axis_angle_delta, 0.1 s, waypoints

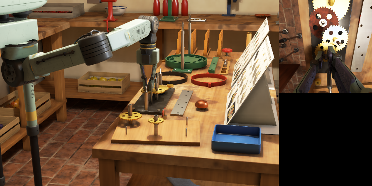R 545 371 83, 0 0 -100, 94 34 0, 12. Base. Camera 1512 -1152 603, -53 80 -29, 84 55 -1

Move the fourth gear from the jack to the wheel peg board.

position: 0.0 0.0 5.0; rotation: 0.19 0.97 0.12 0.4; gripper: 0.0
base: 0.0 0.0 0.0
